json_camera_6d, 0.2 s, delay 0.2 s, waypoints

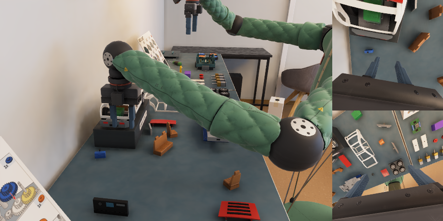R 120 -381 1334, 0 93 38, 32 -36 88, 110. L -133 40 872, 0 92 38, 99 6 -15, 44. Camera 1336, 1 -93 -38
{"right": {"position": [0.120, -0.381, 1.334], "rotation": [-0.949, -0.123, 0.291, 0.316, -0.359, 0.878], "gripper": 0.110}, "left": {"position": [-0.133, 0.040, 0.872], "rotation": [0.158, -0.376, 0.913, 0.987, 0.057, -0.147], "gripper": 0.044}}

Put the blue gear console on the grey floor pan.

{"right": {"position": [0.120, -0.381, 1.334], "rotation": [-0.949, -0.123, 0.291, 0.316, -0.357, 0.879], "gripper": 0.110}, "left": {"position": [-0.193, 0.059, 0.879], "rotation": [-0.084, -0.375, 0.923, 0.996, -0.028, 0.080], "gripper": 0.047}}
